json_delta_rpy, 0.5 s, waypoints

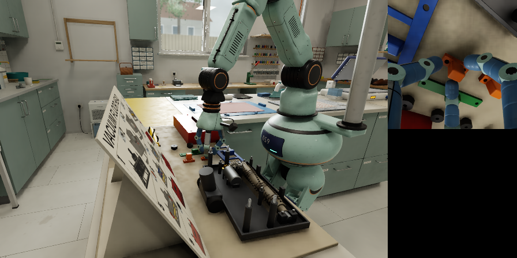R 432 95 38, 3 1 -100, 100 0 3, 30, tips 0 -22 146, 21 12 146, -20 11 146. Base. Camera 690 705 353, -30 -90 -33, -95 31 2

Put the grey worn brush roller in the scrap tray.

{"arm": {"position": {"x": -1.1, "y": 1.7, "z": 17.7}, "grip": 0.24, "thumb": {"thumb_x": 0.0, "thumb_y": -2.8, "thumb_z": 0.7}, "index": {"index_x": 1.0, "index_y": 0.7, "index_z": 0.0}, "middle": {"middle_x": -2.7, "middle_y": 1.9, "middle_z": 0.1}}, "base": {"forward": 0.0, "left": 0.1, "turn_left": 0.0}}
